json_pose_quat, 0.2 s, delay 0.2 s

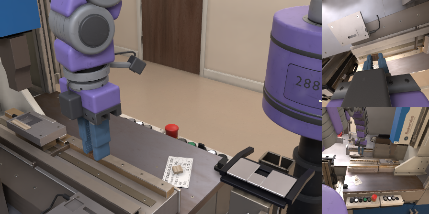R 644 -227 153, -2 0 -100, -14 -99 0, 20. Camera 995 178 497, -71 -54 -45, -60 80 -1
{"arm": {"position": [0.644, -0.227, 0.153], "rotation": [0.002, 0.997, -0.070, -0.010], "gripper": 0.020}}

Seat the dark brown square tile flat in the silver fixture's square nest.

{"arm": {"position": [0.711, -0.209, 0.135], "rotation": [-0.001, 1.000, -0.017, -0.002], "gripper": 0.010}}
